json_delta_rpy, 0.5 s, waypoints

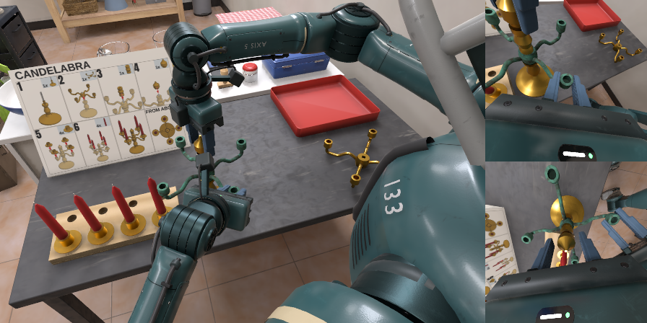R 491 32 222, 2 0 -100, -100 9 -2, 49. L 385 42 162, 38 -72 -57, -88 -47 0, 23. Base. Camera 91 284 635, 52 -48 -71, -70 -72 -3

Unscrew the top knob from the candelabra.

{"right": {"position": {"x": 0.0, "y": 0.3, "z": -0.2}, "rotation": {"roll": 0.4, "pitch": 0.2, "yaw": -35.3}}, "left": {"position": {"x": 0.0, "y": 0.1, "z": -0.2}, "rotation": {"roll": -0.1, "pitch": 0.1, "yaw": 0.1}, "grip": 0.00}}
